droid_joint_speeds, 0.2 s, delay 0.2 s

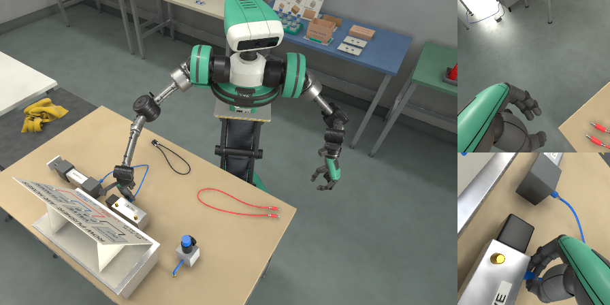R joints 49 49 -47 61 53 -99 129, 487 -463 48, 14 32 -94, -60 -73 -33, 7, tips 11 38 124, 23 59 126, 6 60 126, -10 43 56, -22 41 51. L joints 10 50 5 122 46 -102 75, 427 332 207, -2 -43 -90, -63 -70 34, 24, tips 15 -27 125, 24 -66 125, 6 -67 125, -10 -40 66, -21 -39 60. Torso joints 324. Base. Camera 1181 -14 1184, -67 -2 -74, -9 100 4

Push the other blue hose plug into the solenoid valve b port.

[0.11, -0.13, -0.03, -0.24, -0.06, 0.03, -0.09, 1.00, 0.000, 0.000, 0.000, 0.000, 0.000, 0.000, 0.000, 0.000, 0.000, 0.000, 0.000, 0.000, 0.000, 0.000, 0.000, 0.04, 0.00, -0.04, -0.03, -0.01, 0.00, 0.00, 0.75, 0.000, 0.000, 0.000, 0.000, 0.000, 0.000, 0.000, 0.000, 0.000, 0.000, 0.000, 0.000, 0.000, 0.000, 0.000, 0.000, 0.000, 0.000, 0.00]
